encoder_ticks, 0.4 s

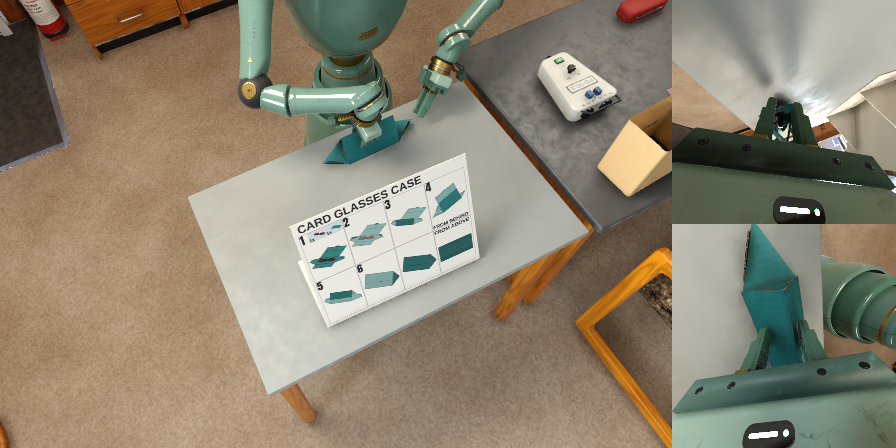R joints 44 30 -58 102 107 -132 15, 380 -150 49, -24 0 -97, -97 -1 24, 40. L joints 29 41 -64 117 51 -53 -31, 372 48 38, 29 -62 -73, 87 -15 47, 22. Torso joints 324. Base. Camera 1178 -553 1201, -45 17 -88, 45 89 -6
2554,2390,1389,3206,3261,547,2224,40,2380,2516,1319,3377,2628,1448,1700,22,324,0,0,2048

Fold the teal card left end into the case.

2550,2388,1390,3201,3256,549,2219,39,2456,2536,1238,3300,2766,1604,1416,22,323,0,0,2048
